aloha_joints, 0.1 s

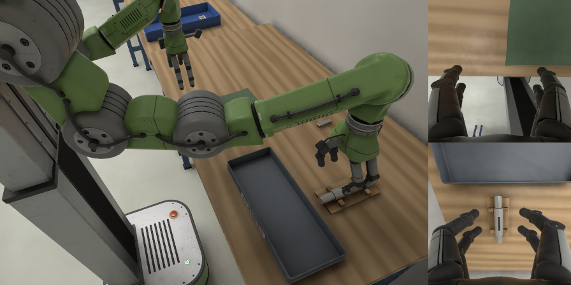R joints 17 11 56 41 127 139 18, 563 -342 973, 0 -1 -100, -3 100 -1, 70, tips 18 -43 146, 18 43 147, -18 43 147, -18 -43 147. L joints 2 -65 90 88 119 149 -153, 329 205 987, 0 0 -100, 0 -100 0, 126, tips 18 74 147, 18 -74 147, -18 -74 147, -18 74 147. Torso joints 775. Base. Camera 203 -609 1498, 18 66 -73, 94 -34 -8
[0.032, -1.126, 1.571, 1.529, 2.078, 2.600, -2.667, 1.00, 0.018, 0.074, 0.147, 0.018, -0.074, 0.147, -0.018, -0.074, 0.147, -0.018, 0.074, 0.147, 0.288, 0.200, 0.973, 0.717, 2.209, 2.422, 0.322, 0.55, 0.018, -0.043, 0.146, 0.018, 0.043, 0.147, -0.018, 0.043, 0.147, -0.018, -0.043, 0.147, 0.775, 0.000, 0.000, 0.000]

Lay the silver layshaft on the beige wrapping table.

[0.032, -1.124, 1.571, 1.527, 2.077, 2.600, -2.667, 1.00, 0.018, 0.074, 0.147, 0.018, -0.074, 0.147, -0.018, -0.074, 0.147, -0.018, 0.074, 0.147, 0.286, 0.252, 0.908, 0.707, 2.239, 2.381, 0.354, 0.48, 0.018, -0.038, 0.147, 0.018, 0.038, 0.147, -0.018, 0.038, 0.147, -0.018, -0.038, 0.147, 0.775, 0.000, 0.000, 0.000]
